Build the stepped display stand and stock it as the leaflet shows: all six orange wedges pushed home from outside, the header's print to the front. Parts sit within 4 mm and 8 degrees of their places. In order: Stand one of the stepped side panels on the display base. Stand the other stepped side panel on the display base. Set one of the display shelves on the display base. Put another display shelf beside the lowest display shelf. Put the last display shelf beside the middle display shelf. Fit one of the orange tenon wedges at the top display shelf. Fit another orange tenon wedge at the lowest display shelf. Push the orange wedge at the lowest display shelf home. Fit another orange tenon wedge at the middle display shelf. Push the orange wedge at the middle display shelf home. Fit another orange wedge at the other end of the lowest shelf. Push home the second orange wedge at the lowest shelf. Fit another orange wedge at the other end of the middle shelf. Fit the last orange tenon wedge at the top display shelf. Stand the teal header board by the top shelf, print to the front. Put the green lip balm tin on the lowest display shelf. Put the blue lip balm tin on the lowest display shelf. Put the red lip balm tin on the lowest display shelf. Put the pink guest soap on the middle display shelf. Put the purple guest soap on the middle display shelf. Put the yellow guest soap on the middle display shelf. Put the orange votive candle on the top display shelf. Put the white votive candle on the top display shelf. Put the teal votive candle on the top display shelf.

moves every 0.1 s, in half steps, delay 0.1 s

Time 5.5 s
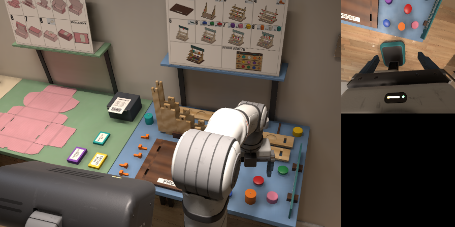C541 R532715420500600500600500493110e500610346

hold
B500500503
B500500511
B500500524
B500500540
R497500501 B500500554
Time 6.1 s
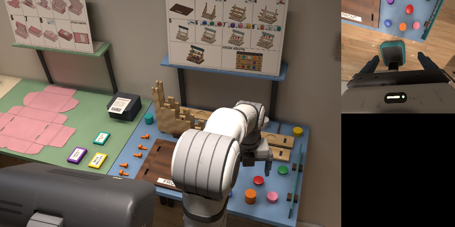C541 R530714421500600501600500496110e499610346

B500500569
B501501583
R497500501 B501501594
B500501606
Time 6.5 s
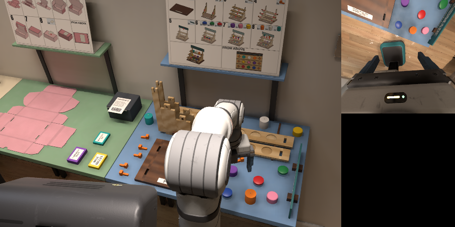C541 R517715425500600500600500508110e496610346

B501502614
R497500501500498500500 B501502620
B501503624
B501503624
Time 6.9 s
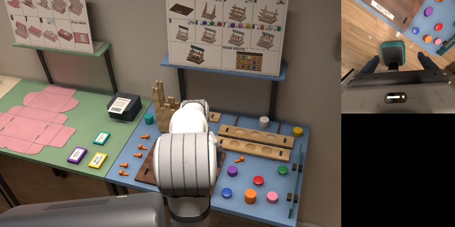C541 R494715428500600500595500530110e491610346

B500504621
B499505615
B500507606
B501508594
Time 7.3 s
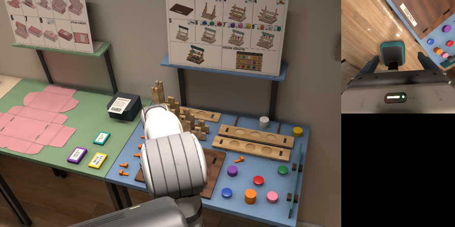C541 R469714425499600500585500552110e486610346

B499507581
R507498499 B500507571
B501510555
R495502502 B499508540
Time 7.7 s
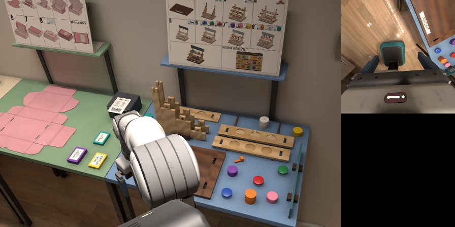C541 R452714420499600500575500566110e481610344

R506500501500502500500
B503510515
R497502501 B512510510
B522509504
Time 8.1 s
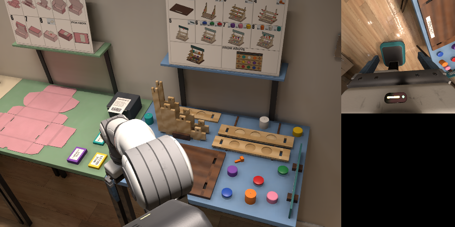C541 R445714418500600500571500570110e479610344

B532508496
B539507492
B545506492
B548505492
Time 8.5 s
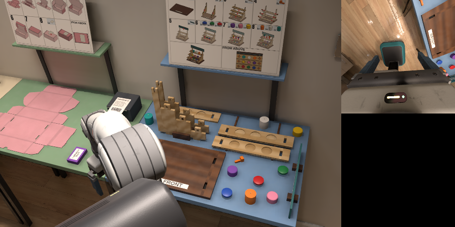C541 R431715426500600500569500572110e469610352

B550505492
B549504493
B546504493
B540503492
